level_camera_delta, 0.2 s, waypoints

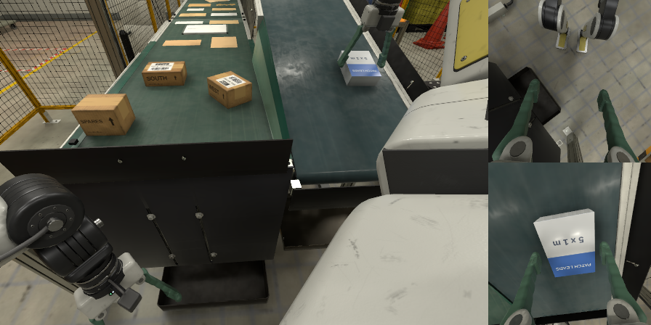R 400 274 779, -2 99 12, 100 2 2, 124. L -203 564 101, 29 92 -25, -66 0 -75, 124. Camera 1212, 0 69 72, 100 0 0

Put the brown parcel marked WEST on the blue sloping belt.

R465477498504495497500 L500500500
